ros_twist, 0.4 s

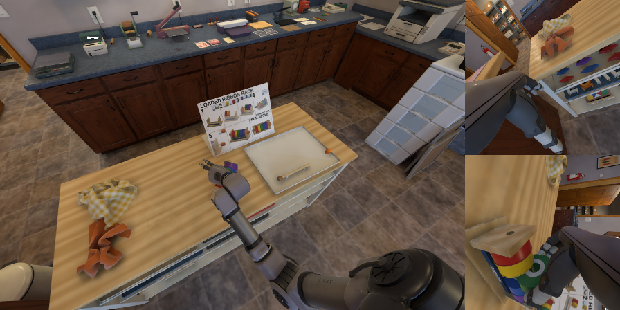R 562 -299 102, 38 -61 -69, 81 59 -8, 63, tips 16 -7 122, 23 72 126, 5 70 127, -20 145 97, -44 122 86. L 352 400 64, 0 0 -100, -100 0 0, 96, tips 15 12 123, 26 -105 124, 5 -106 125, -16 -106 122, -40 -102 103. Base. Head -42 52. Camera 216 -50 786, 46 -41 -79, -67 -74 0

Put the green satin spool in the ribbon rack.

right_twist: {linear: {x: -0.001, y: -0.001, z: -0.006}, angular: {x: 0.00, y: 0.00, z: 0.00}}
right_gripper: {position: 0.049}
right_thumb: {thumb_x: 0.000, thumb_y: 0.000, thumb_z: 0.000}
right_index: {index_x: 0.000, index_y: 0.000, index_z: 0.000}
right_middle: {middle_x: 0.000, middle_y: 0.000, middle_z: 0.000}
right_ring: {ring_x: 0.000, ring_y: 0.000, ring_z: 0.000}
right_little: {little_x: 0.000, little_y: 0.000, little_z: 0.000}
left_twist: {linear: {x: 0.000, y: 0.000, z: 0.000}, angular: {x: 0.00, y: 0.00, z: 0.00}}
left_gripper: {position: 0.096}
left_thumb: {thumb_x: 0.000, thumb_y: 0.000, thumb_z: 0.000}
left_index: {index_x: 0.000, index_y: 0.000, index_z: 0.000}
left_middle: {middle_x: 0.000, middle_y: 0.000, middle_z: 0.000}
left_ring: {ring_x: 0.000, ring_y: 0.000, ring_z: 0.000}
left_little: {little_x: 0.000, little_y: 0.000, little_z: 0.000}
cmd_vel: {linear: {x: 0.000, y: 0.000}, angular: {z: 0.000}}
head: {pan: 0.00, tilt: 0.00}
